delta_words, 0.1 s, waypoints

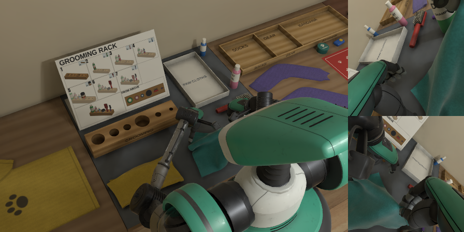R 255 1112 885, 4 100 -3, -50 4 87, 0, tips 15 42 123, 20 55 126, 2 53 124, -13 48 122, -28 49 109. L 116 1210 927, -3 100 1, -34 0 -94, 92, tips 15 6 125, 21 -101 125, 4 -100 126, -13 -100 122, -27 -98 106. Base. Camera 1272, 2 77 63, 100 -3 0

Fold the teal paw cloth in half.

R left 1 away 1 tipaway 0t506539476i499474487m502489494r500500500l500500500 L right 0 tipaway 0 open 4t500502499i500499499m500496500r500494500l499496498 B500501500
